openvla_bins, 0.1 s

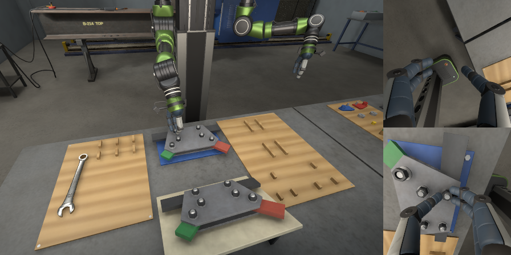R -67 7 751, -3 79 61, -48 -55 68, 14, tips 0 -17 146, 12 13 147, -12 14 147. L 577 -294 982, -4 77 64, -30 60 -74, 55, tips 0 37 146, 12 -35 146, -12 -36 146. Base. Camera 537, 4 -77 -63

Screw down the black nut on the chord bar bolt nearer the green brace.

128 128 128 129 99 106 42 128 127 128 128 129 127 128 129 128 128 128 128 128 128 128 112 128 128 128 128 128 128 128 128 128 128 128 128
